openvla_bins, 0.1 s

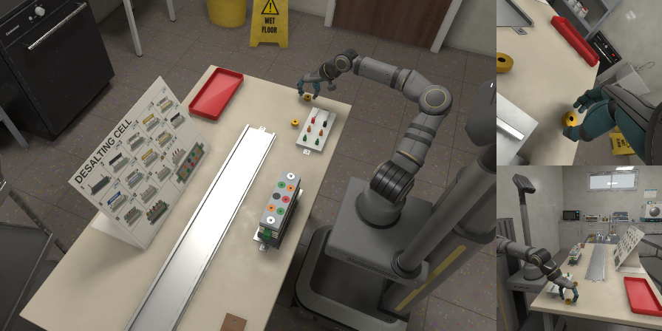R 225 -267 1446, 0 60 80, -88 -39 29, 36, tips 13 15 105, 20 63 105, 5 63 105. Base. Camera 1033, 0 -60 -80

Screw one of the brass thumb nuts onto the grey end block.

128 130 130 128 128 128 88 128 130 128 128 125 128 128 125 128 128 128 128
